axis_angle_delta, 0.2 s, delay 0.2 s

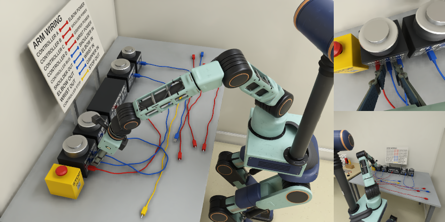R 629 330 56, 49 0 -87, 0 -100 0, 25. Base. Camera 188 1059 1055, 17 -71 -68, -97 -24 0

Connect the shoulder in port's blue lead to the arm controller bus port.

position: -2.4 -1.2 2.4; rotation: -0.02 -0.03 -1.00 8.5
base: 0.0 0.0 0.0
